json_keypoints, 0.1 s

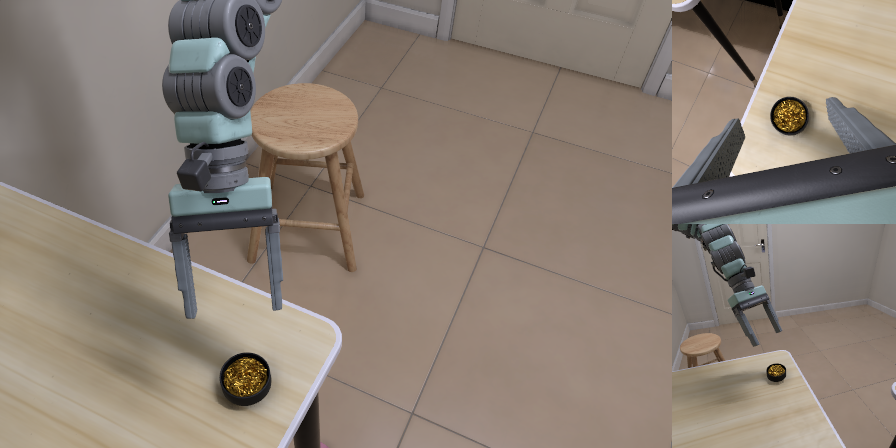R 446 296 147, 46 29 -84, 54 -84 0, 90. Camera 780 591 779, -59 -28 -75, -44 90 0
{"arm": {"points": [391.3, 261.3, 247.3, 416.7, 342.7, 146.5, 476.1, 250.0, 146.7]}}

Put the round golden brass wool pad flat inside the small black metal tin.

{"done": true}
